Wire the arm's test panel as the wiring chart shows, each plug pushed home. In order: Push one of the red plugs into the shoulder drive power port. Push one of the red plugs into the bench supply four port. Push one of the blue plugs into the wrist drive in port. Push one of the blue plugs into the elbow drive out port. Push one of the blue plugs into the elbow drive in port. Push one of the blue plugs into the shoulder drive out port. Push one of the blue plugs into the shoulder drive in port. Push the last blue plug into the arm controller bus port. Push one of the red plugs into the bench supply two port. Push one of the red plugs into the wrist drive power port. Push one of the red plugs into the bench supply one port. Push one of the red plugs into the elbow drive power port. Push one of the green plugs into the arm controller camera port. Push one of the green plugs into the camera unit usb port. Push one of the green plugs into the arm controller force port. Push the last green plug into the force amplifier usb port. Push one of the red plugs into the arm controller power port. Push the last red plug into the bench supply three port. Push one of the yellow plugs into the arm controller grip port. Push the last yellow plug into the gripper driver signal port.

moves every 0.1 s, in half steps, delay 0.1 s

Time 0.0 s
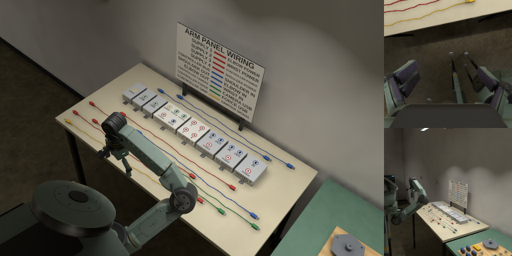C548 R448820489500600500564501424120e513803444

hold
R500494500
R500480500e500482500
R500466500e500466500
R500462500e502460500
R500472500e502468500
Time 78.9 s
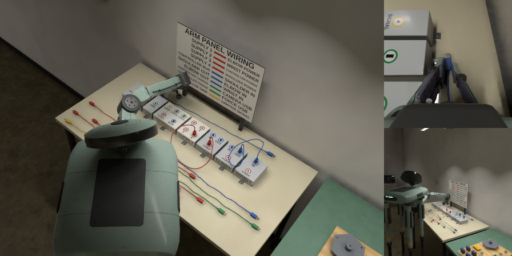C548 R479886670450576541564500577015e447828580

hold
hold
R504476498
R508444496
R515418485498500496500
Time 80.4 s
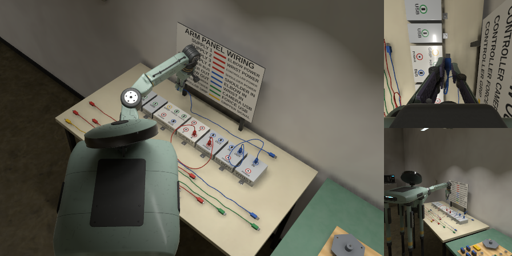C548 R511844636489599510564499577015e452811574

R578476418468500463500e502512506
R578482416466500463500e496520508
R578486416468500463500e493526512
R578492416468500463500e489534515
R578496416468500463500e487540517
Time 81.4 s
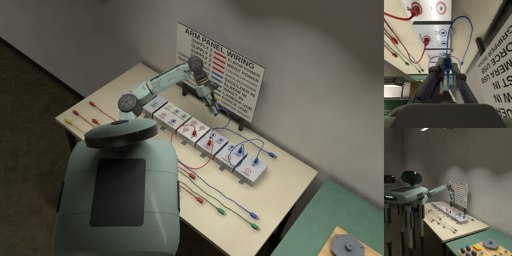C548 R554841590548578461564500577015e449830581

R574534421479500475500e505564514
R567546429483500479500e507564512
R555554441487500487500
R542558458494500492500
R529560473
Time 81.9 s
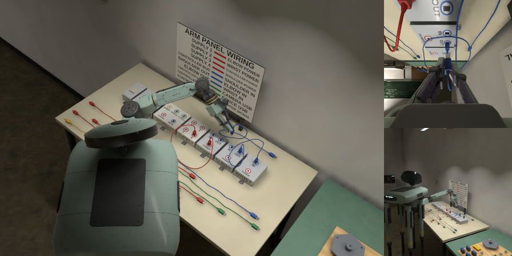C548 R570853573558565451564500577015e451844584

R515554483
R506542492
R502522498
hold
hold
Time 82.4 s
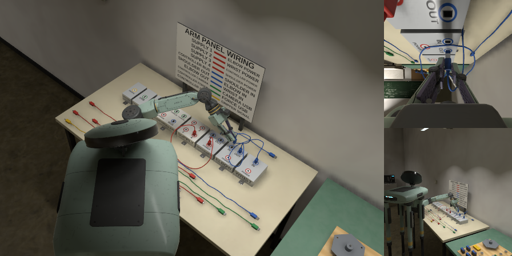C548 R572862570559564451564500577015e451850584

hold
hold
R492518504494500494500e484520501
R486534509491500488500
R490534508494500490500
R496526502
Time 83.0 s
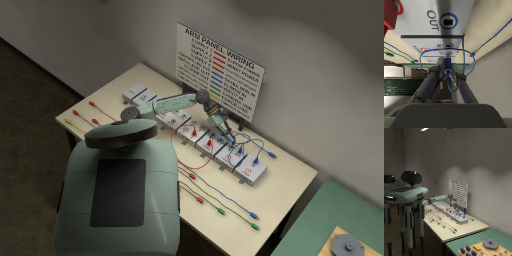C548 R570867572562559449564500577015e447856584

R500520500
R500516500
R500518500
R500522500
R502522500
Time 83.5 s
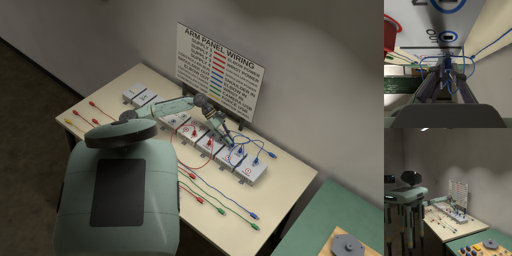C548 R570871572563558449564499577015e446859583

hold
R502510498
hold
hold
R502524498
R502534498
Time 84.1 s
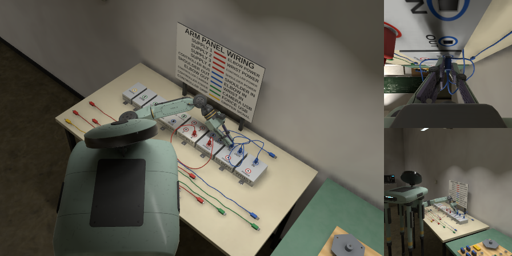C548 R570872572563558448564499577015e446860583

R502532498
hold
hold
hold
R502524500
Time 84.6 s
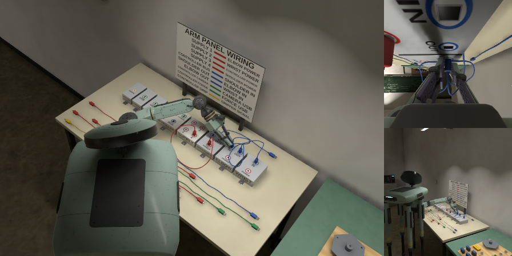C548 R570874572564557448564499577015e446862583

R502528500
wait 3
R502516500
R502504500502500506510
R502502500502500506507
hold
hold
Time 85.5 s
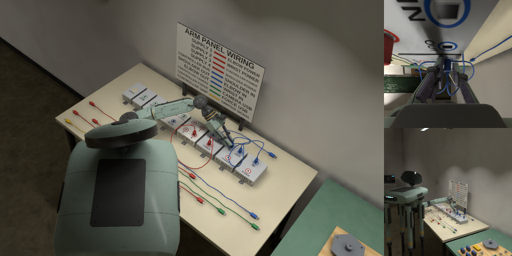C548 R570874572562559448563500577022e447861583

R500502498502502502500
R500500498506502508500
R500498500513500513500
R502496500515498517500e514444503
R500494500515500517500
